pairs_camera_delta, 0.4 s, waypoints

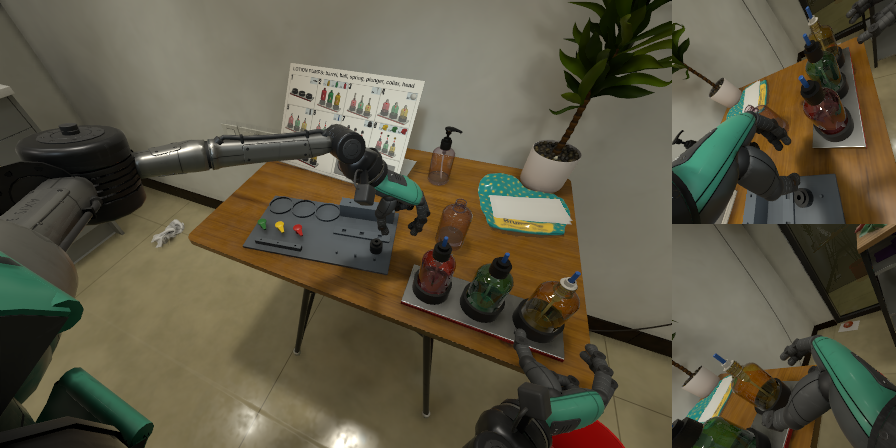R 330 185 448, 35 -47 81, 94 21 -28, 76, tips 15 1 124, 24 92 125, 7 92 126, -10 40 65, -22 40 59. L 128 9 600, 6 70 71, -99 11 -2, 41, tips 15 -19 124, 24 -75 126, 7 -74 126, -10 -40 66, -21 -39 60. Base. Head 27 39. Camera 1303, -5 -71 -71

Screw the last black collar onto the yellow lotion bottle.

R: position x=+9 y=+3 z=-4 rotation rx=+0.0 ry=+0.2 rz=+0.1 thumb thumb_x=+0 thumb_y=+0 thumb_z=+0 index index_x=+0 index_y=+0 index_z=+0 middle middle_x=+0 middle_y=+0 middle_z=+0 ring ring_x=+0 ring_y=+0 ring_z=+1 little little_x=+1 little_y=-1 little_z=+1 | L: position x=-39 y=+16 z=+64 rotation rx=-0.2 ry=+0.1 rz=+0.7 thumb thumb_x=+0 thumb_y=+0 thumb_z=+0 middle middle_x=+0 middle_y=+1 middle_z=+0 ring ring_x=+0 ring_y=+0 ring_z=-1 little little_x=+0 little_y=+0 little_z=+0 | base forward=+0 left=+0 turn_left=+0.0
